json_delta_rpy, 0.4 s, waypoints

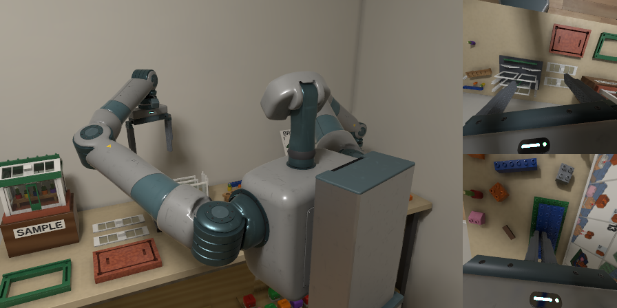R 363 -729 848, 0 0 -100, 96 -29 0, 7. L 667 85 1123, 0 0 -100, 0 100 0, 128. Base. Camera -455 619 1561, 73 -59 -35, -63 -78 -2

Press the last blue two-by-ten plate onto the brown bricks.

{"right": {"position": {"x": -0.5, "y": -0.3, "z": -1.7}, "rotation": {"roll": 0.2, "pitch": 0.2, "yaw": 0.0}, "grip": 0.07}, "left": {"position": {"x": 1.6, "y": -3.3, "z": -0.3}, "rotation": {"roll": 0.1, "pitch": 0.1, "yaw": 0.0}}, "base": {"forward": 0.0, "left": -0.1, "turn_left": 0.0}}
